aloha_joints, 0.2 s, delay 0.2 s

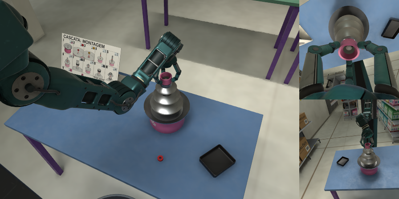R joints 19 34 78 32 -87 130, 586 -109 1038, 0 0 -100, -79 -61 1, 50, tips 0 -35 152, 29 17 153, -27 16 152. Torso joints 835. Camera -120 -413 1781, 57 32 -75, 42 -91 -7
[0.323, 0.591, 1.356, 0.557, -1.520, 2.261, 0.34, 0.000, -0.035, 0.152, 0.029, 0.017, 0.153, -0.027, 0.016, 0.152, 0.835]

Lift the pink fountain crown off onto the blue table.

[0.322, 0.601, 1.387, 0.557, -1.554, 2.283, 0.22, 0.000, -0.021, 0.147, 0.006, 0.004, 0.143, -0.006, 0.004, 0.143, 0.835]
